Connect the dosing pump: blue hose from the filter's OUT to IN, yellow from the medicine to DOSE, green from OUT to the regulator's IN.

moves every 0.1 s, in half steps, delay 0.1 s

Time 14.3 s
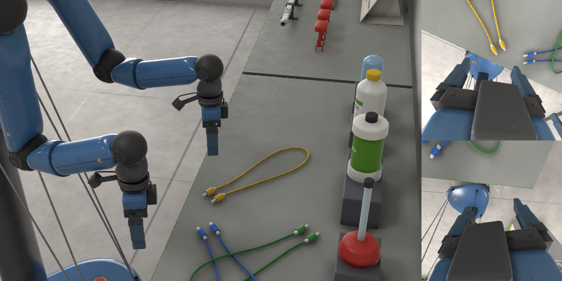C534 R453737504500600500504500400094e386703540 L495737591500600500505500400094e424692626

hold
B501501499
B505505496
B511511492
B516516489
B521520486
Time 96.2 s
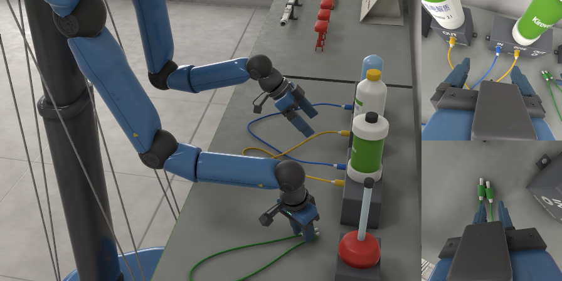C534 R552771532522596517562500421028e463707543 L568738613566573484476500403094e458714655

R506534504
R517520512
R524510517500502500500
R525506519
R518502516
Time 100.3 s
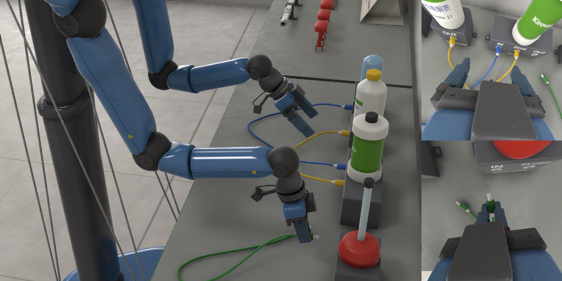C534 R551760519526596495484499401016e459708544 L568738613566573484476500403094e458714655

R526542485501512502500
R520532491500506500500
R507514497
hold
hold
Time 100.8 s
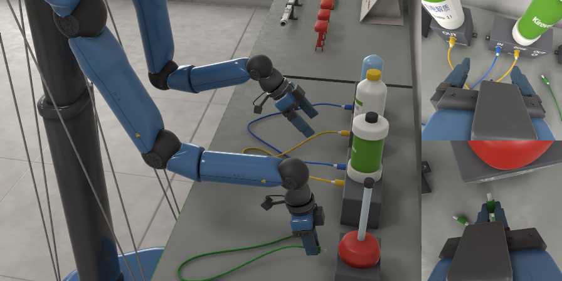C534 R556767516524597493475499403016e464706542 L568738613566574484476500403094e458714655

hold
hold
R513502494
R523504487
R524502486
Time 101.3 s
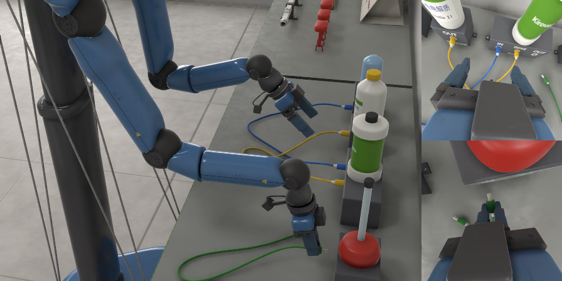C534 R557768515524597493475499403016e465705542 L568738613566573484476500403094e458714655

R522500490
R519500493
R518500496
R518498496
R523498493
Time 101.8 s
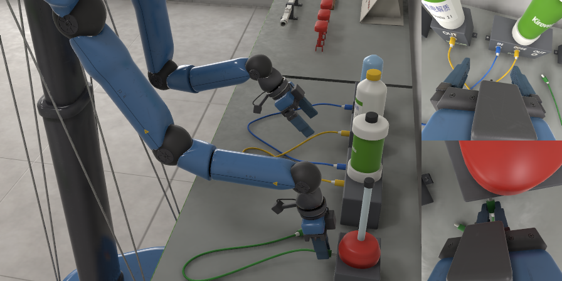C534 R562768513524597493475499403016e472702540 L567738613566573484476500403094e458714655

R525498492
R526498494
R523498493
R515498495
R510500498
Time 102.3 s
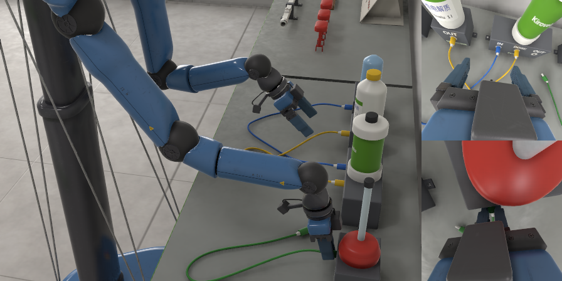C534 R565768512523597494475500403016e476698538 L567737613566573484476500403094e458714655

R504500498
R498500501
R496500502
hold
R497500504
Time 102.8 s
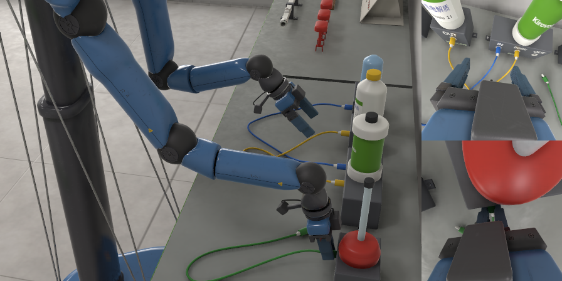C534 R565768512525597493475499403016e474700539 L568738613566573484476500403094e458714655

hold
hold
R495500503503500501515
R495500503503500501514
R495500503500500500500
hold
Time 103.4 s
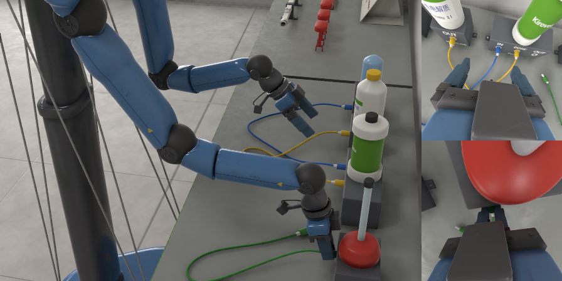C534 R565768512525597494475500403016e474700539 L568738613566573484476500403094e458714655

hold
R500498500
R496484500
R490460502
R481448511500494500500
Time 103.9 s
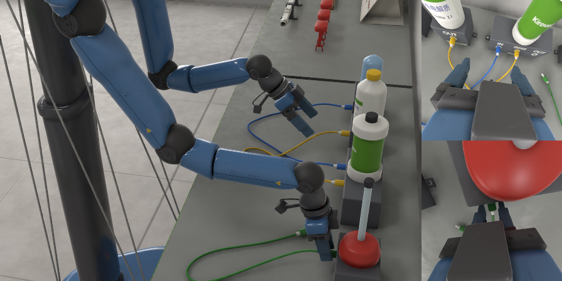C534 R564767513525597493475500403030e473701539 L568738613566573484476500403094e458714655

R474450528500482500503
R469466541500472500500
R470486548500466500500
R472496549500464500500
R476498547500464500495
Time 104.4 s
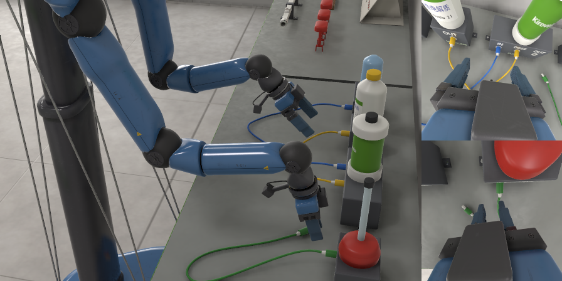C534 R557756521526596498494500400033e465706543 L567738613566573484476500403094e458714655

R478498548500464500500
R478498548500464500500
R480500547501464502500
R481508549501464502500
R489524543500470500500
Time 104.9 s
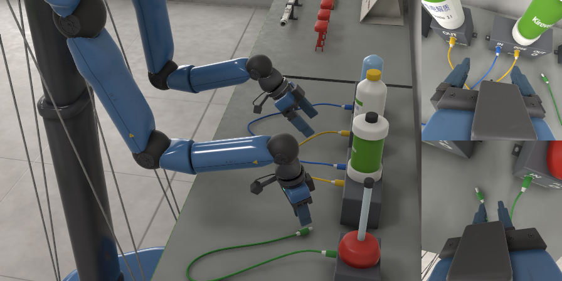C534 R551756534525597507528499404028e458709546 L568738613566573484476500403094e458714655

R498548532500478500500
R503550521501488502500
R503530507
R503510501
hold
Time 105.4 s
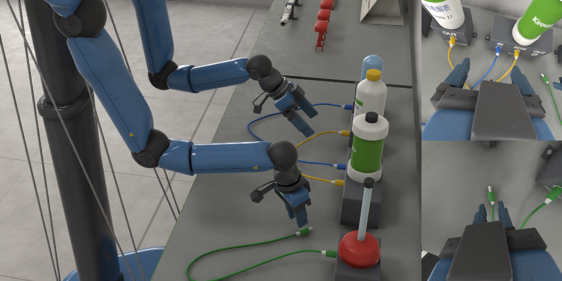C534 R550765542523597511545500410028e458709548 L568738613566573484476500403094e458714655

hold
hold
hold
R509522505501498497500
R515542508
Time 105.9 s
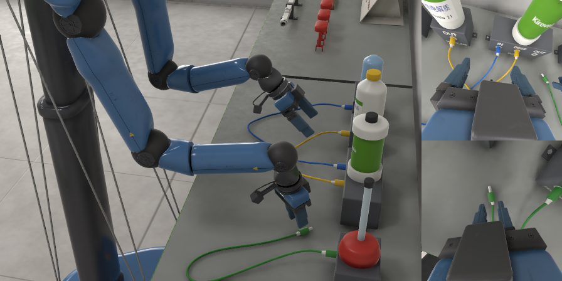C534 R550766542523597511544500410028e458709548 L568738613566573484476500403094e458714655

R512548507501498497500
R509546505
R505534502
R503518501
hold
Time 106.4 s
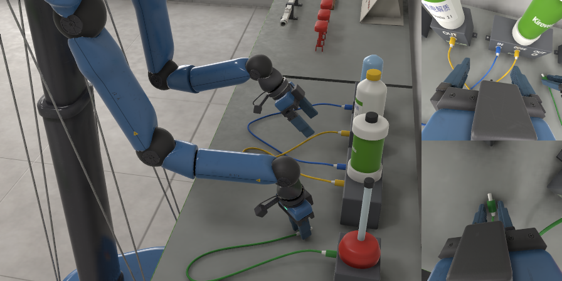C534 R553777543524596512546500411028e461708548 L568738613566573484476500403094e458714655

hold
R498500501500500500472
hold
hold
hold
hold
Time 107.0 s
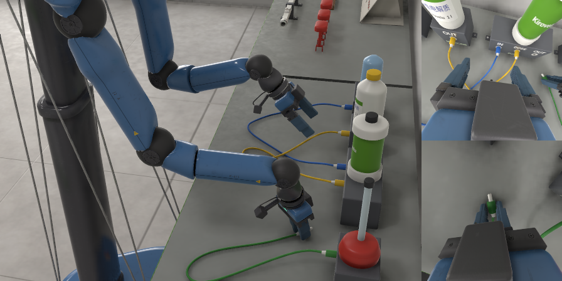C534 R553778543524596512546500411017e461708548 L568738613566573484476500403094e458714655

hold
R500498500
R500480500
R502460504
R505444511
R506438517
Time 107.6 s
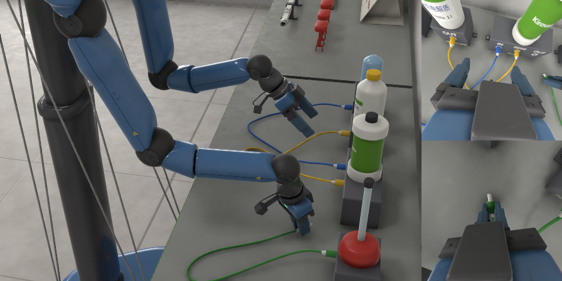C534 R553772544524596512546500411016e460708548 L568738613566573484476500403094e458714655

R508446516
R506462513
R503480507
hold
hold
